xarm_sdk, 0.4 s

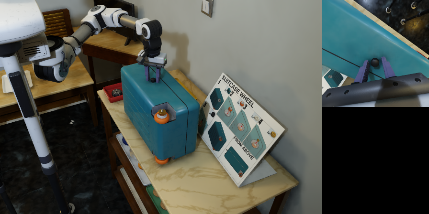R 621 -126 294, 0 0 -100, -71 71 0, 35. Base. Camera 153 -1120 1006, 36 70 -62, 89 -45 0
arm.set_servo_cartesian([620.7, -125.6, 293.7, -179.8, 0.0, -134.9])
arm.set_gripper_position(269)
base.move(0.0, 0.0, 0.0)

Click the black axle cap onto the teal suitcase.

arm.set_servo_cartesian([621.6, -126.1, 294.7, -179.8, 0.0, -134.9])
arm.set_gripper_position(0)
